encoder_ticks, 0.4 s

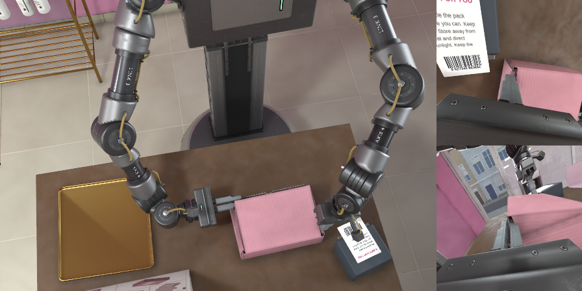R joints 48 29 -116 53 48 59 -90, 493 -118 900, 0 100 0, 98 0 -19, 6. L joints 80 10 -114 58 -52 13 -38, 613 108 890, 0 -24 -97, -1 -97 24, 0. Torso joints 866. Base. Camera 1062 -228 2391, -45 5 -89, 19 98 -4
2595,2379,731,2656,2591,2722,1019,6,2953,2164,755,2704,1455,2194,1611,0,866,0,0,2048

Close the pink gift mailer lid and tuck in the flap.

2574,2401,766,2617,2614,2782,1050,8,2942,2156,746,2682,1457,2199,1604,0,866,0,0,2047
